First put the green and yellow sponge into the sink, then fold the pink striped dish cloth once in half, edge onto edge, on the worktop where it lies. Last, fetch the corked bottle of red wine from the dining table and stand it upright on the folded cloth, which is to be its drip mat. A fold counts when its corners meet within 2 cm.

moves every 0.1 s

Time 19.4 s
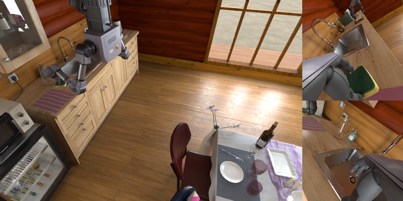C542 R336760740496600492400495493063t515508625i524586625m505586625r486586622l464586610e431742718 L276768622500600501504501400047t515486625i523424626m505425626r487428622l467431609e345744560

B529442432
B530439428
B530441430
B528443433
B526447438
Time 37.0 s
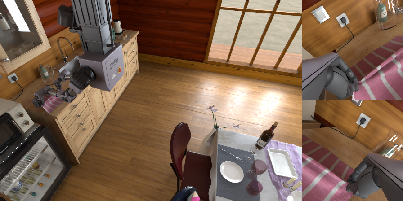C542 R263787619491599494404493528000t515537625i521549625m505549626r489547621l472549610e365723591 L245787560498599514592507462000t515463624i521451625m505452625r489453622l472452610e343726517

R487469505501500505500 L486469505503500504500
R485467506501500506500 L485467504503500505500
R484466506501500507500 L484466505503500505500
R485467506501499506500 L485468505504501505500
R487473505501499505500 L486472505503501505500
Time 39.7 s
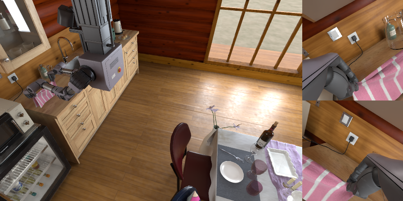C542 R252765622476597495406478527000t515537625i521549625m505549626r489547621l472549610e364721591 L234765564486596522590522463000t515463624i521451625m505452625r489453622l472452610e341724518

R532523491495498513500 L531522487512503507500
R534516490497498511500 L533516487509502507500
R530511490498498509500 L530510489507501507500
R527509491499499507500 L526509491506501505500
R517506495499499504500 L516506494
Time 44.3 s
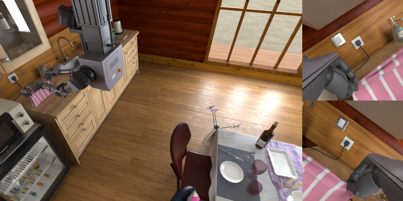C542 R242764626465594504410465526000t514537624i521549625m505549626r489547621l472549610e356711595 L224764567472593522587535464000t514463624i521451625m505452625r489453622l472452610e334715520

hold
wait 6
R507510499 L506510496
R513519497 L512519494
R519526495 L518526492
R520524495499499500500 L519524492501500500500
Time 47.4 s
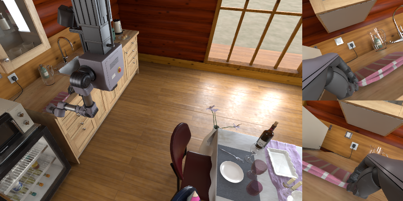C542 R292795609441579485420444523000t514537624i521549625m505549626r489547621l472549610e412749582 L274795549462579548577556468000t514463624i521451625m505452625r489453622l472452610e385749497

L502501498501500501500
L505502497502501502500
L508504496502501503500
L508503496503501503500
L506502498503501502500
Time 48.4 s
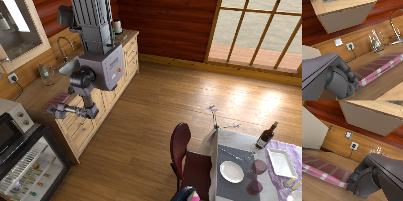C542 R293795609441579485420444523000t514537624i521549625m505549626r489547621l472549610e412749582 L278796548466580549577554465000t514463624i521451625m505452625r489452622l472452610e387749494

R500498501t502504497i501510501m500513499r499515501l497515501 L502499499487505482500t502496497i501493499m500486500r499483501l497485501
Rt501484500i502522500m500526501r498524500l496521500 L501499498487506485500t501515501i502479501m500477502r498476500l495476500
R500498500t501477501i502522500m500521500 L501499497488507489500t500520501i502480499m500481500
R501497500t500480501i502516499m500513499l498507499 L501499498489508492500t500519502i502483500m500487500r499490499l498490499
R502497500t500493500i501506499m500503499r500504500l499506499 L502501498490509494500t499511501i501494500m500495500l499496499
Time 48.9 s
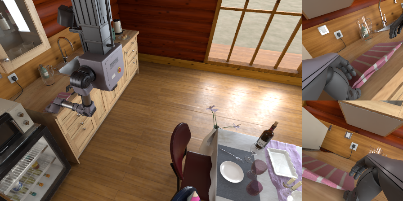C542 R292794609441579485420444523038t515520624i523573626m505574625r487572622l467570610e412749581 L279796547488593535581529449032t516475623i523428625m505429625r487428622l467428610e381748499

R503496500i500501500r500502500 L503501497491509495500t499509501m500498500
R504495500 L504501496493509496500
R505493500 L505501496494509498500
R505492501 L506501496495508499500t499505500
R506491502 L509501495496505498500t499504500
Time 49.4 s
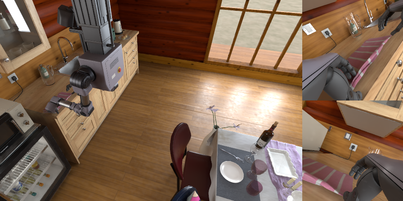C542 R295791610441579485420444523040t515519624i523574626m505574625r487574622l466575609e414749580 L282797544499597523573516433041t515482624i523427626m505427625r487427622l466426609e377747499

R507490502 L510501495
R508489501 L511500495499500498500t499501501
R507490501 L511500496500500498500t499499501
R506491502 L509499497t500496500
R505493502 L507500497
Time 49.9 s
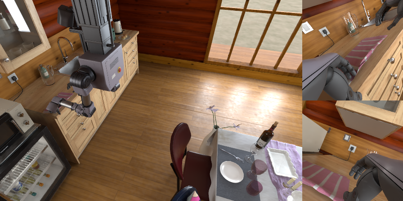C542 R298786611441579485420444523040t515519624i523574626m505574625r487574622l466575609e418749579 L287797542502598521573513432040t514482625i523427626m505427625r487427622l466426609e380748498

R504494501 L507500498t501497500
R503496500 L505500499
R501498500
hold
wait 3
R500500501
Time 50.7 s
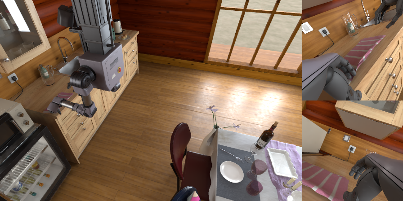C542 R299784611441579485420444523040t515519624i523574626m505574625r487574622l466575609e419749579 L289797542502598522573513432038t515480625i523427626m505427625r487427622l466426609e383748498

hold
hold
hold
R491501502500498493500t500497500i500503500m500503500r500503500l499503500
R480503504500497485500t500494500i501506500m500506500r499507500l499506500
R469503506500496478500t500491500i501509500m500509500r499509500l499506500
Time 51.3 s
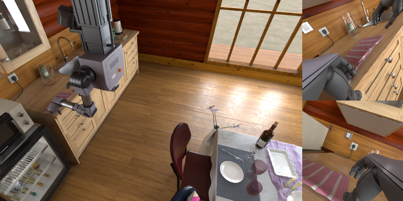C542 R296785612449584483415453521046t515517624i523577626m505577625r486578622l465578609e413749581 L289797542502598522573513432038t515480625i523427626m505427625r487427622l466426609e383748498

R466504506501495474500t500492500i501508500m500508500r499508500l499506500
R464505507501495472500
R464506507501495473500 L500500500
R470509505501496478500l500502500
R476512504501497484500l500502500
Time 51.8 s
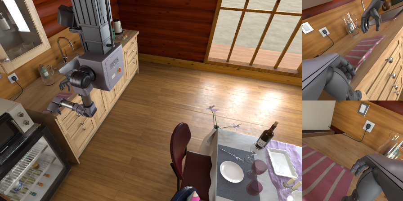C542 R281789615489598481401491513061t515509624i524585626m505585625r486585622l464584609e381737590 L289797542502598521573514433038t515480625i523427626m505427625r487427622l466426609e383748498

R486517503500498491500
R492518503
R497517502
R499512501
hold
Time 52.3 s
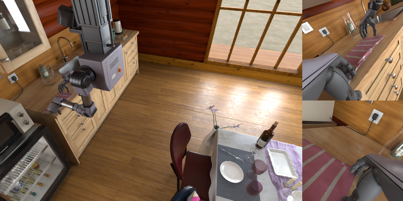C542 R276796616501598481401503511062t515508624i524585626m505585625r486585622l464586609e372729594 L289797542502598522573514432038t515480625i523427626m505427625r487427622l466426609e383748498

R500502500
R498501500
R496501499
R494501499
R494501499m500502501
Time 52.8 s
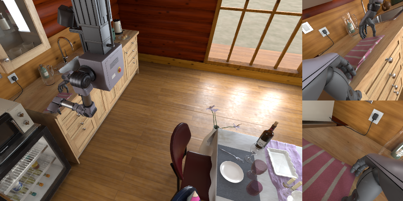C542 R274797616500598481401502511062t515508624i524585626m505584625r486585622l464586609e370728595 L289797542502598522573514432038t515480625i523427626m505427625r487427622l466426609e383748498

R493501499r500501500
R493501499
R494501499
R496501500m500503501
R498501500
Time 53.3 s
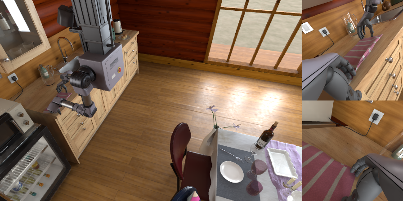C542 R271797616500598481401502511062t515508624i524585626m505584625r486586622l464586609e366724596 L289797542502598522573514432038t515480625i523427626m505427625r487427622l466426609e383748498

hold
hold
R498501500500500500500m500503501 L500496500
R496501500501500501500 L500492500
R495501500m500504500 L497490502
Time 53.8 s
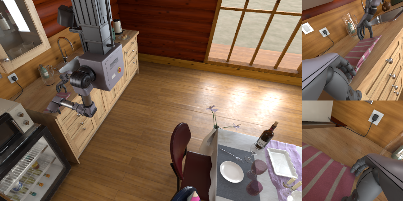C542 R270797616499598482401501511062t515508624i524585626m505586626r486586622l464586609e365723596 L289795542502598522573514433038t515480625i523427626m505427625r487427622l466426609e383748498

R496502500500500501500 L495490503
R496501501 L490493506
R498499501500500501500 L487498508
R499496501501500502500 L488504508
R502491500501500504500m500499500 L491508506
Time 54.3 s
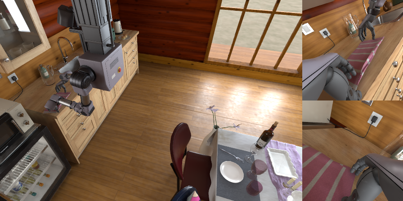C542 R268796616496598483401498511063t515508624i524585626m505588625r486586622l464586609e364722596 L283794545502598522573513432038t515479625i523427626m505427625r487427622l466426609e378747500

R507484500501501506500m500498500 L496510503
R513480500500501507500m500498500 L499509501
R520478499500502509500 L503506499
R526479500499503512500m500499500 L505502498
R532483499498504514500 L507500497
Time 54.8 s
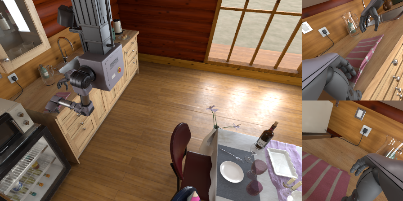C542 R277786616479596484403481515062t515508624i524585626m505586625r486586622l464586609e381736590 L284797545502598522572513432038t515479625i523427626m505427625r487427622l466426609e377747500

R536485500498505516500 L509500497
R537488500499505516500 L509500496
R535492499499505515500 L509500496
R530494499498505513500 L508500497
R523495500498504511500 L507501498
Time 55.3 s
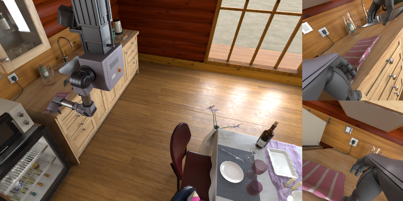C542 R292781616456588485411460523062t515508624i524585626m505586625r486586622l464586609e407748583 L288797543502598522573513433038t515479625i523427626m505427625r487427622l466426609e382748499

R512497501 L504500499
R504499500
hold
L499500500
hold
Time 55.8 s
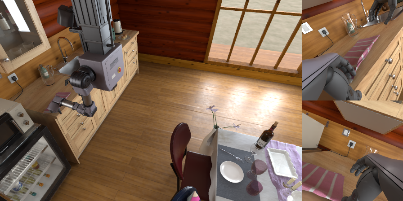C542 R295780616451586485414455525062t515508624i524585626m505586625r486586622l464586609e411749582 L289797543502598522573513432038t515479625i523427626m505427625r487427622l466426609e383748499

R495502499500499498500t500497501i500503500m500502500r500502500l499503500 L500496500
R484505497501498492500t500494501i501506500m500506500r499506500 L499486500
R473507494502496486500t500491500i501509500m500509500r499509500l499505499 L493481503498500499500
R465508492503495481500t500493500i501507500m500508500l499506498 L480483506495500498500
R462509492504495479500 L469490511493500496500
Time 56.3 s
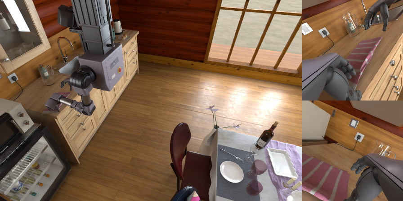C542 R284784614471595485405474518081t515499625i525595626m505595626r485595622l462593608e397744583 L284790545504598517573509432038t515480625i523427626m505427625r487427622l466426609e379747502

R461510493504496480500t500498500 L462495513492500495500
R465512493503496482500r500501500 L460499514491500495500
R470512495502496485500 L463502513492500496500
R476514497502497488500 L469505511494500497500
R481514499502498493500 L477508507496500498500
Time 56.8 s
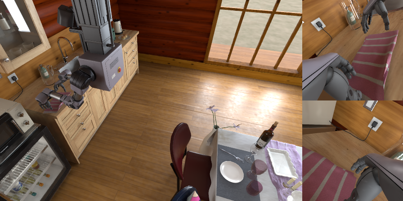C542 R269790611499599488401500511083t515498625i525595626m505596625r485596622l462594607e370728589 L266791550512599504573494432038t515479625i523427626m505427625r487427622l466426609e356738510

R487516500501499497500 L484510505
R491516502500500499500 L489512504
R494515503 L492511503
R496512502 L496509501
R500510501 L499506500
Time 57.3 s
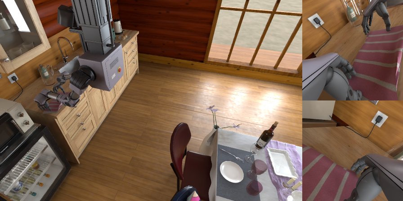C542 R265797612501599489401502511083t515498625i525595626m505596625r485596622l462594607e359716594 L262796552512599503573493432038t515479625i523427626m505427625r487427622l466426609e348733511

R501505500 L501504500
hold
L501500498
L501500496
L500501495
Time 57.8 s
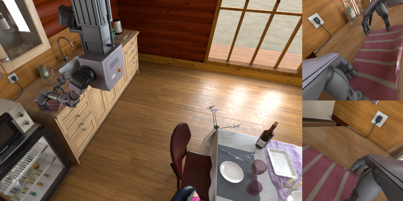C542 R265797612500599489401501511083t515498625i525595626m505596625r485596622l462594607e358715594 L262797551512599504573494432038t515479625i523427626m505427625r487427622l466426609e348733511

L500501495
L500500495
L500499496
L500498498
R501499499 L500494499
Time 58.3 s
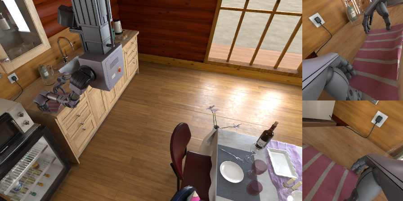C542 R265797612500599489401501511083t515498625i525595626m505596625r485596622l462594607e358715594 L262797549512599504573494432038t515479625i523427626m505426625r487427622l466426609e348734509

R501495499 L500488500
R502488499 L500483501
R505481498 L500480501
R510478496 L500481500
R516480494 L500485499
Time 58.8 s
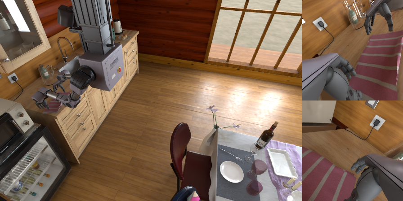C542 R268789611500599489401502511083t515498625i525595626m505596625r485596622l462594607e365723590 L262788549512599504573494432038t515479625i523427626m505426625r487427622l466426609e350734510

R515485495 L500490500
R509492497
hold
hold
L500499500
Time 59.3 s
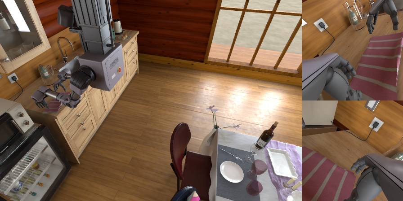C542 R271786610501599489401502511083t515498625i525595626m505596625r485596622l462594607e370728587 L262786549512599503573493432038t515479625i523427626m505426625r487427622l466426609e350734510

hold
L500500500
R504498501500499500500t500502500i500498500m500497500r500497500l501498501 L502498498t500503500i500498500m500498501r500497500l499497500
R513495502501497501500t500506500i499495500m500494500r501494500l501495502 L505491493502498499500t500506500i501494500m500494501r499494500l499494500
R527492503502495503500t500509500i499492500m500491500r501491500l502492502 L510482487505495499500t500509500i501491500m500491500r499491500l499494500
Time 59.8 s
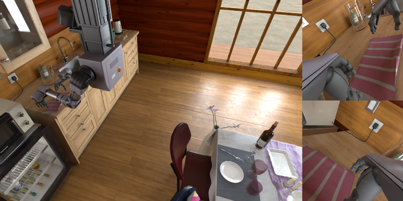C542 R275785611500599490400500508075t515502625i525591626m505592625r485591622l463591609e372730586 L263783548513599506574494433046t515483625i523423626m505422626r486422622l465422609e351735509

R541488503503492504500t500510500i499490500m500490500r501490500l502490501 L516473479509493498500t500511500i501490500m500490500r499490500l498492500
R552483505503490505500t500510500i499489500m500489500r501490500l502490500 L520466474511492497500t500511500i501490500m500490500r499490500l498490500
R557480506503488506500t500510500i499490500m500489500r501490500l502491500 L521462472512491497500t500511500i501490500m500489500r499490500l498489499
R559480507504488506500t500509500i500496500m500495500r500495500l501495500 L522460471512490496500t500511500i501489500m500489500r499489500l498491497
R560480508504488506500t500502500i500496500m500495500r500495500l501496500 L523460471512490496500t500511500i501489500m500489500r499489500l498492497
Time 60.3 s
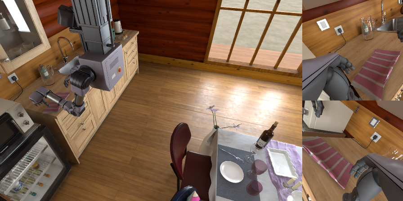C542 R298777613491600495401491492047t515516625i523578626m505578625r486578622l466577609e396744583 L272767537514596525583502444078t515499625i525407626m505407626r485407622l463408608e361743496

R560480507504488506500t500503500i500496500 L523459470512490496500t500511499i501490500m500490500r499490500l498493497
R559480508503488506500t500503499i500496499r500497500 L523460470513490496500t500509498i501492498m500491499r499491500l498491496
R560479508503487506500t501517497i499491498m500495499 L523459470513489496500
R560480508504487506500t500501500i500499500m500499500 L523461470513490496500i500497499
R559480508504488506500i500502501 L522462470514488496500i500499500
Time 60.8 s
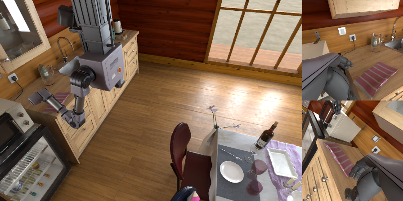C542 R329766618480598500407481470030t516527623i523570625m505572625r487574622l466575609e428750594 L284745522512587547592508461096t515512623i526395624m505394625r484394622l461399604e368746468

R557479507503489506500m500502500 L521464468517485496500
R549480505502490504500 L519471472521483495500
R535482504501492503500 L514482477525481494500
R519485502501495502500 L507493482526480494500
R507489501 L501502487525480494500
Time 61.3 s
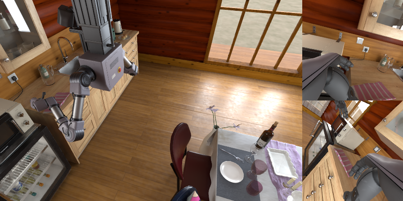C542 R350756620473596500414476455039t515520624i523574626m505574625r487574622l466575609e460735624 L292732510500563577600507494096t515513623i526394624m505394625r484394622l461399604e381729426

R501492501 L499505490522483495500
R499495501 L499505493517487496500
R499496501 L500504495511491498500
L499502498
hold
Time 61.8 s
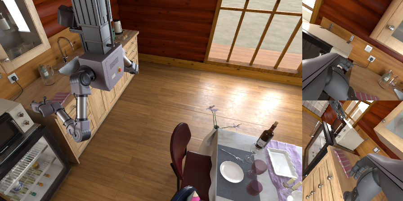C542 R350753620473596500414476455039t515520624i523574626m505574625r487574622l466575609e461733627 L291733507486542590599500516096t515513623i526394624m505394625r484394622l461399604e392730427

hold
hold
hold
B497501503
B494503506
B490505509
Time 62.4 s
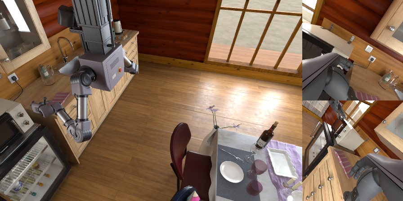C542 R350753618473596500415476454039t515520624i523574626m505574625r487574622l466575609e461733627 L292733505485542589599500517096t515513623i526394624m505394625r484394622l461399604e394730426

B486506512
B483507516
B479509520
B476511522
B472513525
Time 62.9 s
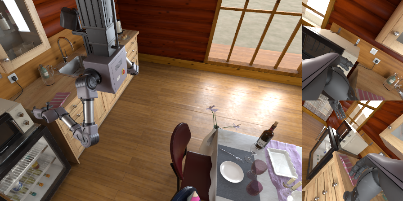C542 R353753606473596498418476448039t515520624i523574626m505574625r487574622l466575609e463733622 L303733489479542588597500523096t515513623i526394624m505394625r484394622l461399604e408730418

B469514528
B465515532
B463515534
B460517537
B457518540
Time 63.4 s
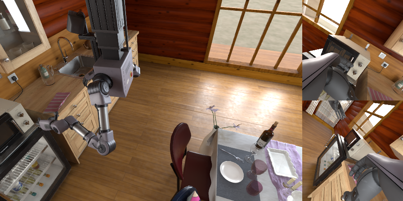C542 R360753584473596495425476439039t515520624i523574626m505574625r487574622l466575609e467734613 L324733462468542585594500535096t515513623i526394624m505394625r484394622l461399604e436730404

B454520543
B451520545
B448521547
B444523551
R502501499 B442524553
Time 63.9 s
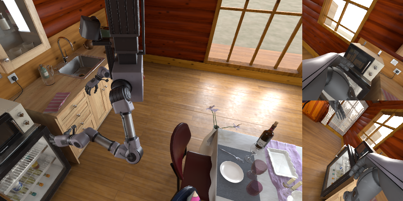C542 R375753554475596491436476427039t515520624i523574626m505574625r487574622l466575609e474734602 L361733428454542578586500550096t515513623i526394624m505394625r484394622l461399604e479730391

B442524553
B439525556
B437525558
B434526560
B432527561
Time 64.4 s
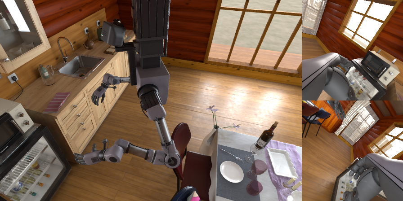C542 R398753523477596486453476415039t515520624i523574626m505574625r487574622l466575609e486734590 L411733396439542567574500567096t515513623i526394624m505394625r484394622l461399604e533730384

B431528562
B430528564
B429528565
B428528566
B426529567
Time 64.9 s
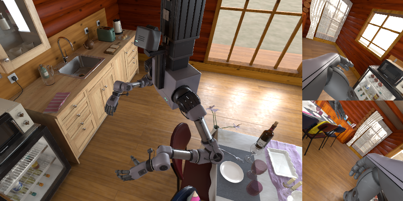C542 R432753494481596481474476406039t515520624i523574626m505574625r487574622l466575609e502734580 L473733374425542551557500582096t515513623i526394624m505394625r484394622l461399604e595730390

B426529568
B425530568
B426529567
B425530568
B425529568
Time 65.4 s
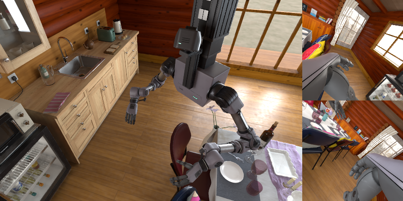C542 R474753473486596477497476403039t515520624i523574626m505574625r487574622l466575609e521734574 L544733367415542531535500594096t515513623i526394624m505394625r484394622l461399604e657730412

B426529567
B427529566
B427529566
B427529567
B429528565
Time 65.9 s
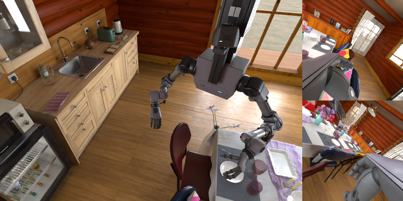C542 R519754464492596474520476405039t515520624i523574626m505574625r487574622l466575609e540734572 L612733376410542510512500599096t515513623i526394624m505394625r484394622l461399604e711730448

B430528564
B430527563
B433527561
B435526559
B436526559
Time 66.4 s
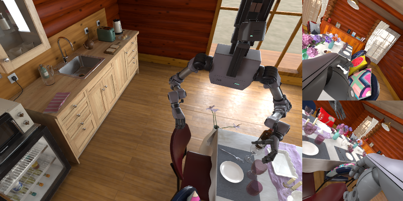C542 R561753464498596473541476412039t515520624i523574626m505574625r487574622l466575609e558734575 L671733399410542490489501599096t515513623i526394624m505394625r484394622l461399604e753730492

B438525557
B440524555
B444523551
B446522549
B448522547
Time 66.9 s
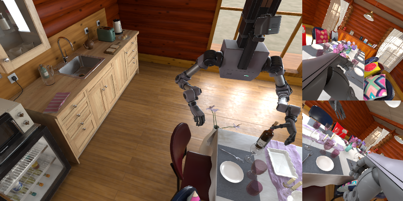C542 R596753472503596473557476421039t515520624i523574626m505574625r487574622l466575609e573734580 L716733430413542473471500596096t515513623i526394624m505394625r484394622l461399604e780730537

B451521545
B455519542
B456518541
B460517537
B463516534
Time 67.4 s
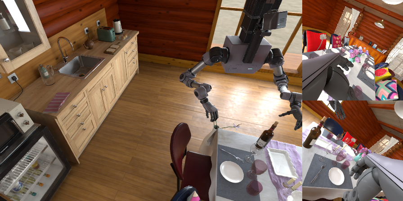C542 R620754482507596474567476430039t515520624i523574626m505574625r487574622l466575609e584734586 L745733456418542462458500591096t515513623i526395624m505394625r484394622l461399604e795730575

B466515531
B469514529
B473512525
B476510522
B480508518
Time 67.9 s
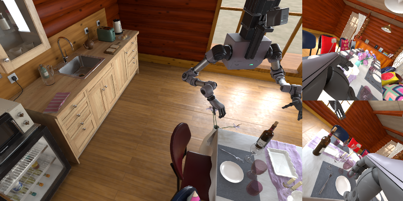C542 R637753491510596475574476437039t515520624i523574626m505574625r487574622l466575609e590734591 L763733477422542454449500586096t515513623i526394624m505394625r484394622l461399604e801730601

B483507515
B487506512
B490505509
B494503506
hold
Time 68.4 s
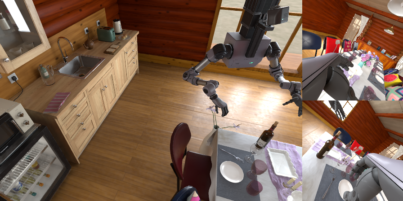C542 R643753495511596475576476440039t515520624i523574626m505574625r487574622l466575609e592734594 L770733487424542451446500584096t515513623i526395624m505394625r484394622l461399604e803730612

hold
hold
L499511500
L499524500
L497539500
